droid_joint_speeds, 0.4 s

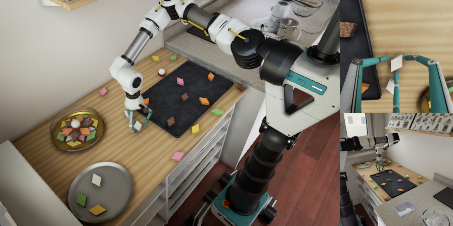R joints 54 101 -85 105 -92 59 -145, 288 -536 19, 0 0 -100, 86 -51 0, 56, tips 0 -34 199, 30 17 199, -29 17 199. Torso joints 442. Base. Camera 699 83 915, -48 -47 -74, -70 71 0

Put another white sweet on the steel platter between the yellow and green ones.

[0.00, -0.01, 0.00, -0.01, 0.00, 0.00, 0.00, 0.68, 0.000, 0.000, 0.000, 0.000, 0.000, 0.000, 0.000, 0.000, 0.000, 0.000, 0.000, 0.000, 0.000]
